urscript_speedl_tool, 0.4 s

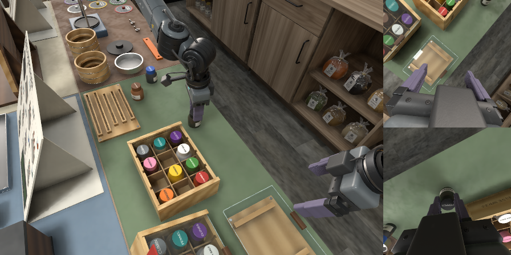R 23 561 529, -1 100 0, 23 0 -97, 33. L 246 447 215, -36 91 23, 54 0 84, 94. Base. Camera 1415, 1 77 64, 100 -1 0

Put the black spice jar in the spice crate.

speedl(in_tool([0.000, 0.000, -0.018, 0.00, 0.00, 0.00]), a=5) # right
rq_move(175) # right
speedl(in_tool([0.000, 0.000, 0.000, 0.00, 0.00, 0.00]), a=5) # left
rq_move(0) # left
set_base([0.000, 0.000, 0.000])
